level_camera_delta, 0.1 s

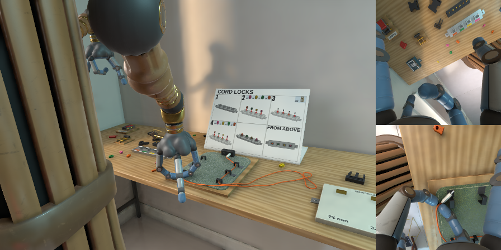R -61 405 754, 0 100 6, 100 -1 8, 9, tips 0 -15 163, 146 0 157, 0 14 162, -145 0 158. L -400 75 1119, 0 100 0, 93 0 -36, 195, tips 0 110 179, 144 0 159, 0 -110 179, 26 0 114. Base. Camera 419, -2 27 96, 100 8 0

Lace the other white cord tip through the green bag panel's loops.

R499500502501509500501t500500500i500500500m500501500r500500500 L500500500t500500500i502500499r500500500 B500500500
